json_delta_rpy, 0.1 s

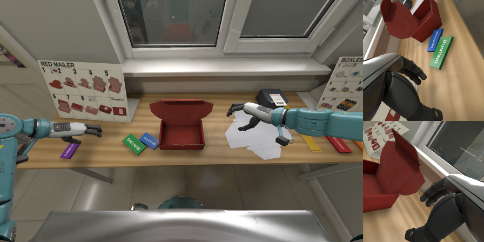R 458 -229 891, 17 34 -93, 77 54 34, 60, tips 15 9 124, 21 84 125, 4 84 125. L 402 397 844, 18 8 -98, -44 90 -1, 65, tips 15 -7 124, 21 -87 125, 4 -87 125. Base. Head 0 54. Camera 159 0 1307, 58 0 -81, 0 -100 0

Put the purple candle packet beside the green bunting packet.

{"right": {"grip": 0.63}, "left": {"position": {"x": -1.7, "y": 25.1, "z": -3.2}, "rotation": {"roll": 0.5, "pitch": -1.7, "yaw": -5.7}, "grip": 0.72}}
